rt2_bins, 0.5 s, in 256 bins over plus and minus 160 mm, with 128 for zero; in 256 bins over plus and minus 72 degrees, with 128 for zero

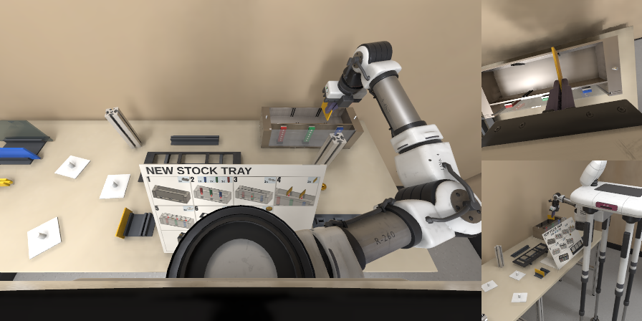R 755 -321 156, 26 -1 -97, -1 -100 0, 3. Base. Head 0 57. Camera 240 0 618, 54 0 -84, 0 -100 0

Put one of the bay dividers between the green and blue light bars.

0 129 129 121 128 128 128 254 128 128 128 128 128
